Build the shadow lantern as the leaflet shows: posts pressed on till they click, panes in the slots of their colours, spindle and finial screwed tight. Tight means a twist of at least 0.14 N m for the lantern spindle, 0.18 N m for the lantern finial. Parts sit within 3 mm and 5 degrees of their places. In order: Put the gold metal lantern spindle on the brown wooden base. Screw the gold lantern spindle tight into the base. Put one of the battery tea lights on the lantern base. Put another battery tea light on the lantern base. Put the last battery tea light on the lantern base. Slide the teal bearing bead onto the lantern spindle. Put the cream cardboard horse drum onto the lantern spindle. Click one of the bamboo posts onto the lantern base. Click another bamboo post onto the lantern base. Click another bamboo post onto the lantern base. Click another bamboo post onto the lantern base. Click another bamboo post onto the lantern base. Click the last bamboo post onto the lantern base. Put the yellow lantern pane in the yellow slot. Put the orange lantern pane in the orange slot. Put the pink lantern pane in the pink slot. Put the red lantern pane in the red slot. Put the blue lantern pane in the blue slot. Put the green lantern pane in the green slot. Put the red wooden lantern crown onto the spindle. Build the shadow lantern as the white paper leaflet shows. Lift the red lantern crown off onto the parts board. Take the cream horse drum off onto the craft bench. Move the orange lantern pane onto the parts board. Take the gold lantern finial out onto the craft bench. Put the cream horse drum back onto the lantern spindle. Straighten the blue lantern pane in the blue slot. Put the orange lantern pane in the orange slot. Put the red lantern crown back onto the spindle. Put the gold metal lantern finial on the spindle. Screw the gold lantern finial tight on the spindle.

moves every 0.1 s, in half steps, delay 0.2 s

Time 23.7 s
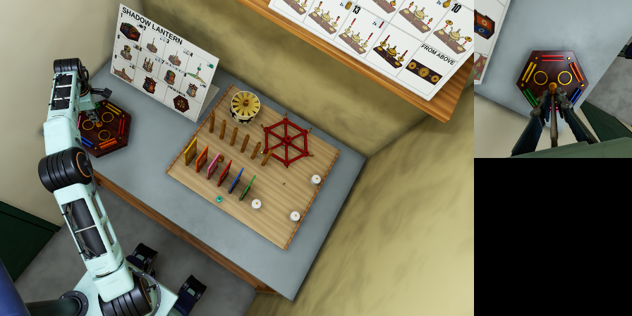C569 R408797391499600500502500400014e426703308

R501502502500614497500
R501502502502614499500
R501502502502604499500e475510492
R501502502502576499500
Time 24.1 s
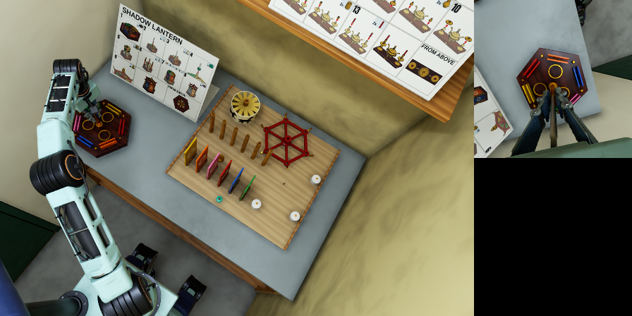C569 R408797391500600500425500434014e422705307

R501502502500546497500
R503504500499532498500e471522493
R506504500499530498500e444546487
R503502503502528499500e434562485
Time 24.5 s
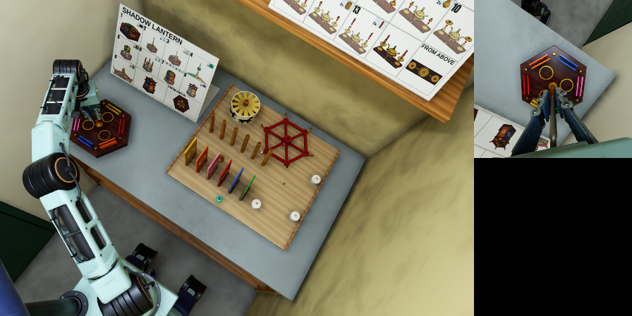C569 R408797391500600500402500479014e417708306

R500500503
hold
hold
R500500500500500500500
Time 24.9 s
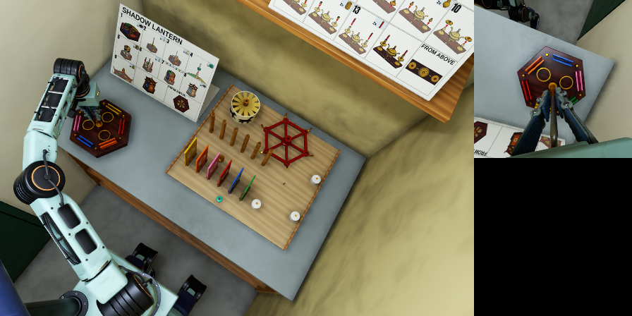C569 R408797390499600500400499494014e409715304

hold
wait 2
R500500500500500500515
R500500500500500500508
hold
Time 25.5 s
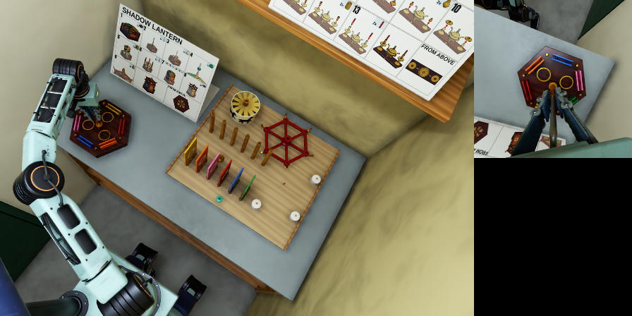C569 R408797390499600500400499495015e409715303

hold
R500500500500494500500
R501500502500464500500
R503500503502430499500
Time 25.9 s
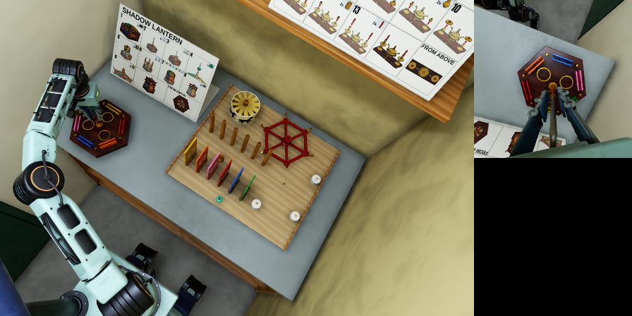C569 R408797390499600500400499493022e409715303

R503500503500408500500
R501500502500394500500
R501500502500388500500e510490502
R500498500500388500500
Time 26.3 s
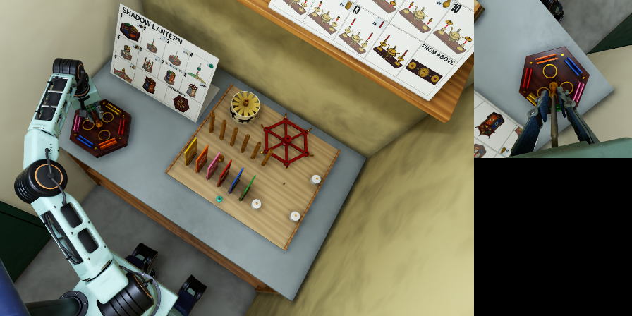C569 R408797391500600500426500433022e412713304

R500500500500388500500
R500500500501390502500
R498500501500388503500e514490504
R500498500498386501500
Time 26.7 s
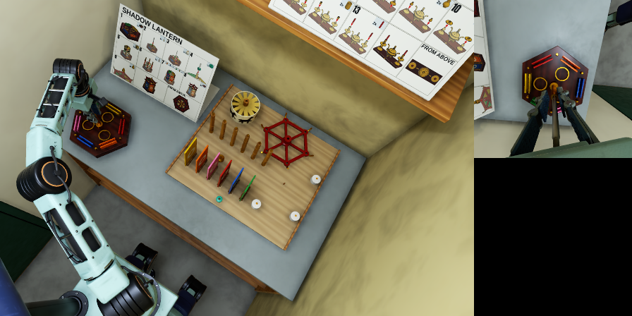C569 R408797391500600501501501400022e415709305

R500502500500386500500
R500500500500388500500
R500498500500390500500
R498500501498388501500
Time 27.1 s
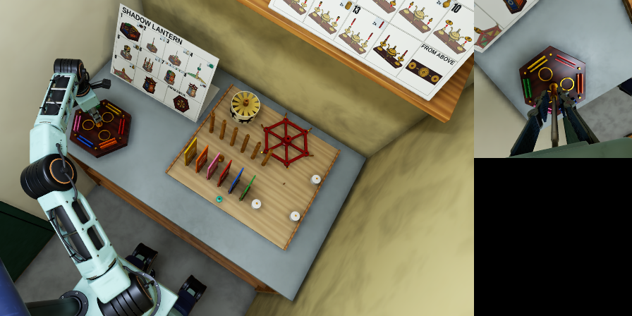C569 R408797391500600500577500436022e418707306

R499500498498388501500e515496505
R500500500500388500500
R499500498500390500500
R500500500498388501500
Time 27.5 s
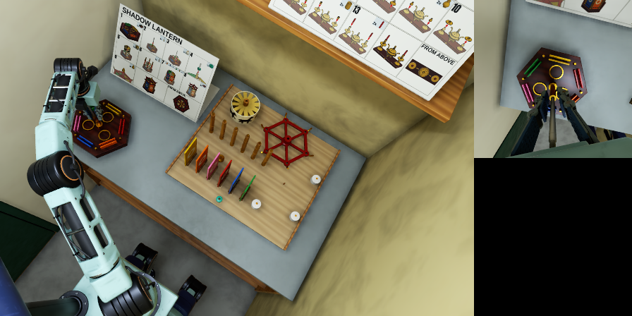C569 R408797391500600500599500516022e422706307

R503500500498388501500
R500500500498388501500e515496503
R499500498500388503500
R500500500501390502500
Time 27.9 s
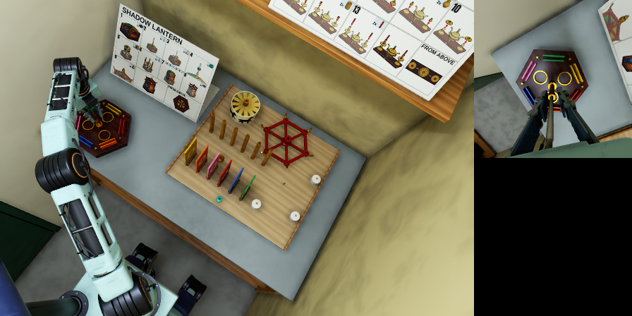C569 R408797391500600499552501586022e426705309

R501500502500390500500
R499500498500390500500
R499502498498388501500e515498505
R502500499498386501500
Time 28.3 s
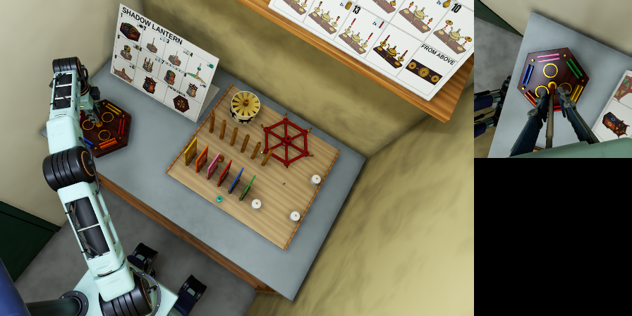C569 R408797391501600500470500596022e431703310

R500500500500390500500
R500500500501390502500
R500500500500388503500
R501500502498392501500e515500505
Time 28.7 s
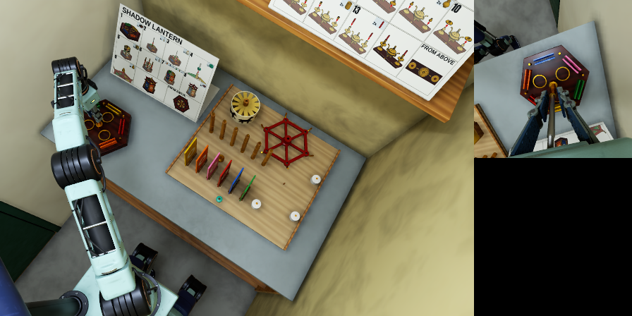C569 R408797391501600500408501539022e435702311

R500500500500418500500
R499500498500446500500e517500504
R500502497498458501500e546508516
R500502500498464501500e563516525
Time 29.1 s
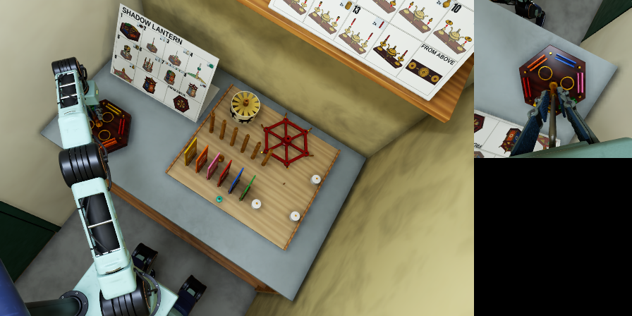C569 R408797391501600501403501477022e438702312

R500498503500482500500e543514516
hold
R497500500500500500500
R500500500
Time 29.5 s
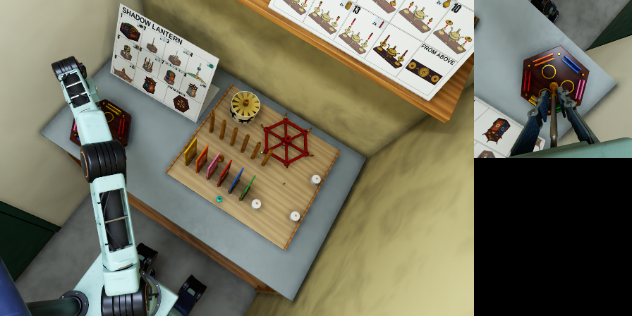C569 R408797391501600500408501461022e447705316

R500500500500500500478
hold
R500500500
hold
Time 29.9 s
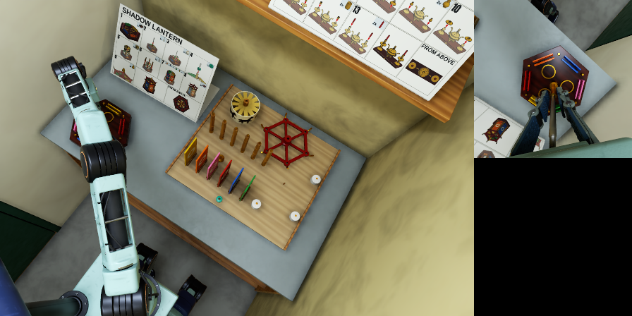C569 R408797391501600500408501461015e447705316

R503500500500508500500
R503500500500542500500
R503500500500576500500
R503500500502600499500
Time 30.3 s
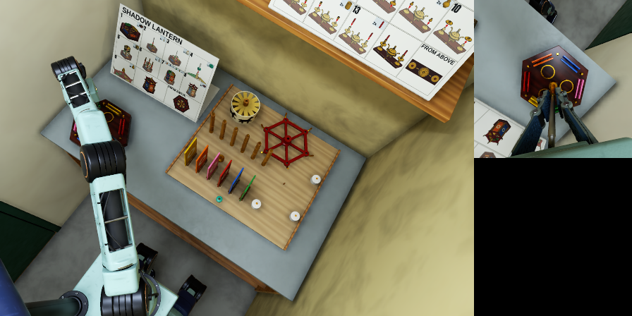C569 R408797391500600500403500474014e447705316

R503500500502608499500
R502500499500612497500
R502500499500610497500
R502498499500612497500
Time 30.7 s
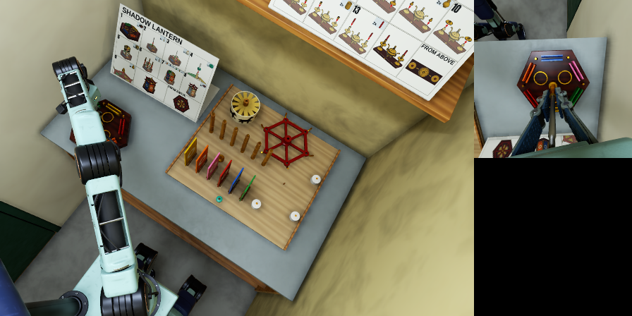C569 R408797391500600500414500551014e443703314

R502498499500614497500
R500498500502614499500
R500498500502610499500
R500498500499610498500
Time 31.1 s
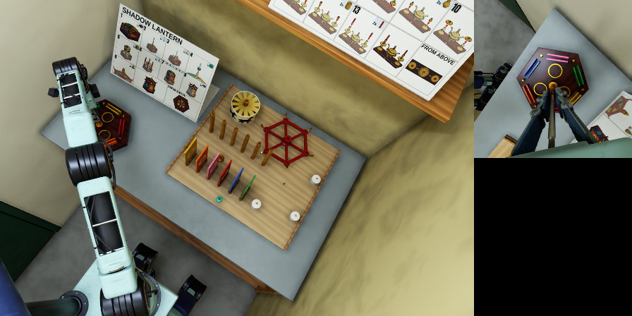C569 R408797391500600500483500599014e439702312

R501498502500612497500
R501498502502612499500
R501498502502614499500
R500498503502612499500e472504492
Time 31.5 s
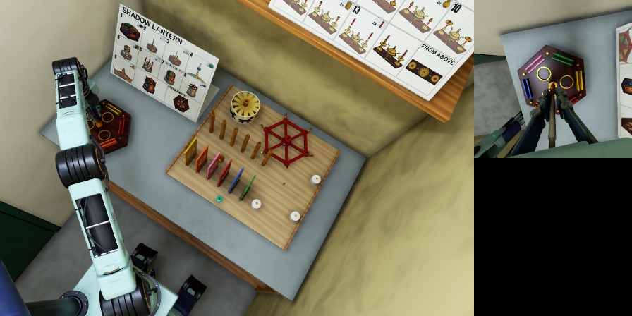C569 R408797391500600500563500578014e435702311

R500498503500614497500
R501498502500610497500
R503498503502612499500
R503498503503614497500
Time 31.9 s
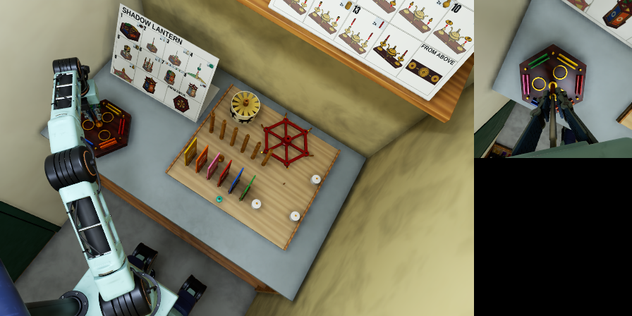C569 R408797391500600499600500504014e430704310

R503498503502612496500
R503498503502614499500
R503498503502614499500
R503498503500610497500
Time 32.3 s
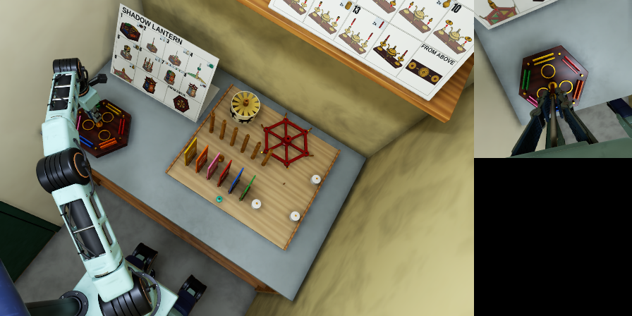C569 R407797391499600499568500426014e426704308

R503498503500612497500
R504498502500612497500e474508491
R504498502500612497500
R504498502500612497500
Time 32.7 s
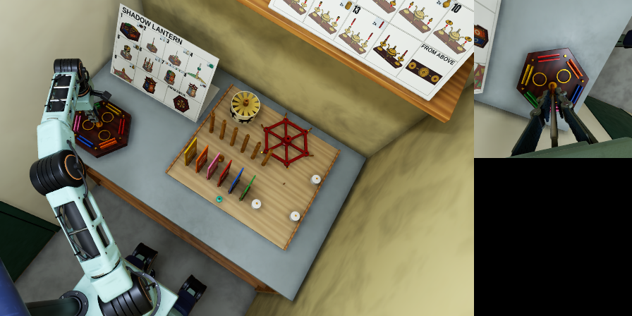C569 R407797391499600499489499401014e422706307

R504498502500614497500
R504498502500612497500
R504496502500604497500
R503496500500572497500
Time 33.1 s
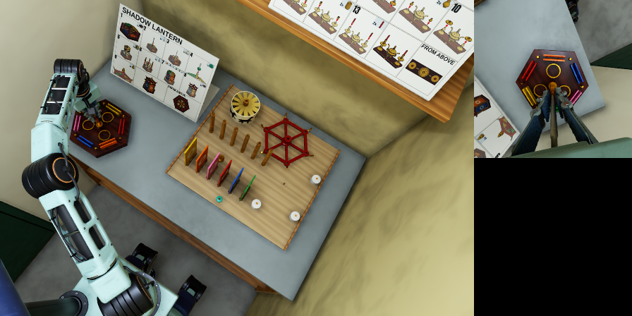C569 R408797391499600500417499444014e418708306

R503496500502542499500
R503496500502532499500e483512496
R506498500499532498500e469534495
R504496502499526498500e458548491
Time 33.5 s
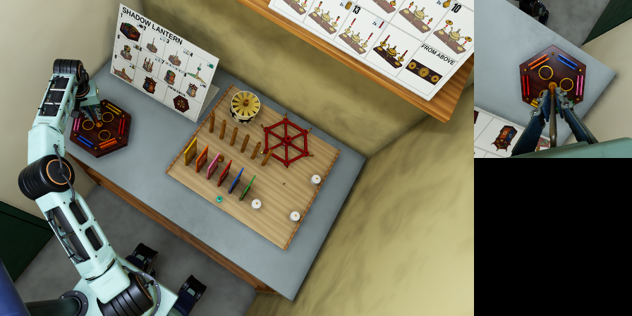C569 R408797391499600500402499482014e415709305

R501496502502512499500
hold
R501496502502500499500
hold
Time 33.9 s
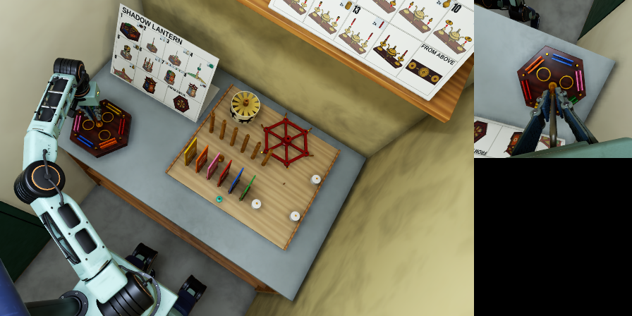C569 R408797391499600500400499494014e409715304

hold
R500500500500500500500
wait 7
R500500500500500500514
R500500500500500500508
hold
hold
hold
hold
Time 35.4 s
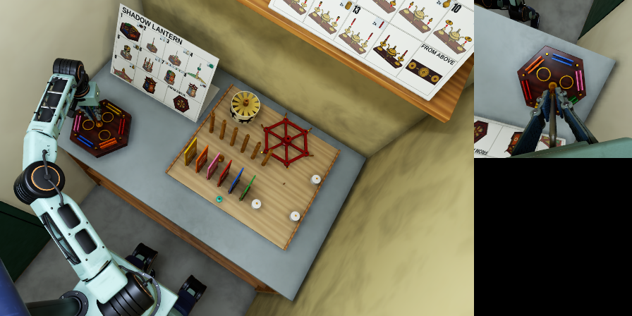C569 R408797391500600500400500494014e409716304

hold
hold
R500500500500498500500
R500498500500468500500
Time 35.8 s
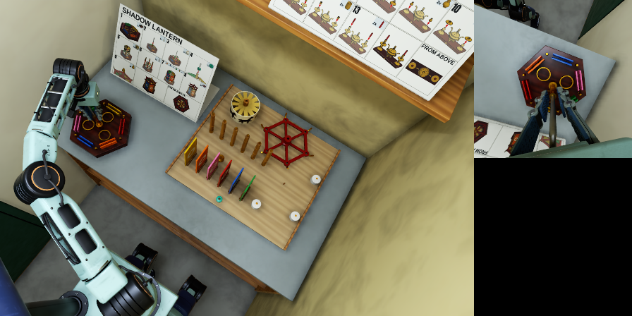C569 R408797391500600500400500494022e409716304

R503496500500432500500
R503496500500406500500
R500498500500396500500
R500498500500388500500e508490501
